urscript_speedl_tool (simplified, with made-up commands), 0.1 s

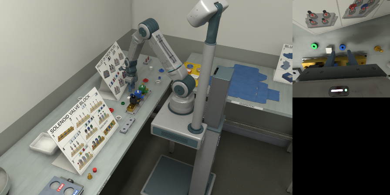R -92 1082 1545, 0 100 0, 40 0 92, 39. Base. Camera 1148, 1 60 80, 100 -1 0

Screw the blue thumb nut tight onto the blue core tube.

speedl(in_tool([0.005, 0.006, 0.024, -0.02, -0.06, -0.38]), a=5)
rq_move(166)
set_base([0.000, 0.000, 0.00])
